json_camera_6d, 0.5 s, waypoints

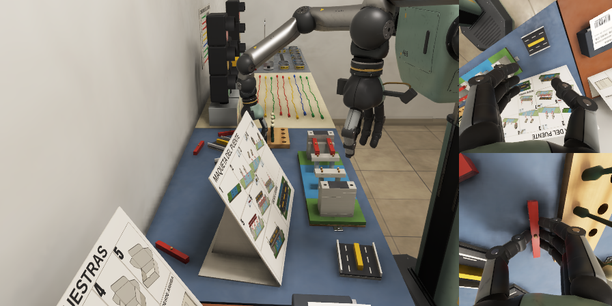R 113 -65 1578, 21 88 42, 98 -18 -9, 9, tips 0 -14 144, 23 13 146, 0 12 146, -23 12 146. L 269 -20 804, 3 91 42, -62 35 -70, 54, tips 0 36 145, 23 -36 147, 0 -35 146, -23 -35 146. Base. Camera 636, -3 -90 -43
{"right": {"position": [0.113, -0.065, 1.578], "rotation": [0.005, -0.430, 0.903, 0.979, -0.183, -0.093], "gripper": 0.009, "thumb": [0.000, -0.014, 0.144], "index": [0.023, 0.013, 0.146], "middle": [0.000, 0.012, 0.146], "ring": [-0.023, 0.012, 0.146]}, "left": {"position": [0.269, -0.020, 0.804], "rotation": [0.782, 0.244, -0.573, -0.622, 0.348, -0.701], "gripper": 0.054, "thumb": [0.000, 0.036, 0.145], "index": [0.023, -0.036, 0.147], "middle": [0.000, -0.035, 0.146], "ring": [-0.023, -0.035, 0.146]}, "base": [0.000, 0.000, 0.000]}

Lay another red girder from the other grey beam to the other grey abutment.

{"right": {"position": [0.115, -0.075, 1.574], "rotation": [0.006, -0.432, 0.902, 0.977, -0.188, -0.096], "gripper": 0.000, "thumb": [0.000, 0.000, 0.138], "index": [0.023, 0.006, 0.143], "middle": [0.000, 0.005, 0.144], "ring": [-0.023, 0.004, 0.144]}, "left": {"position": [0.269, -0.020, 0.804], "rotation": [0.782, 0.245, -0.573, -0.622, 0.348, -0.701], "gripper": 0.054, "thumb": [0.000, 0.038, 0.145], "index": [0.023, -0.035, 0.147], "middle": [0.000, -0.035, 0.146], "ring": [-0.023, -0.034, 0.147]}, "base": [0.000, 0.000, 0.000]}
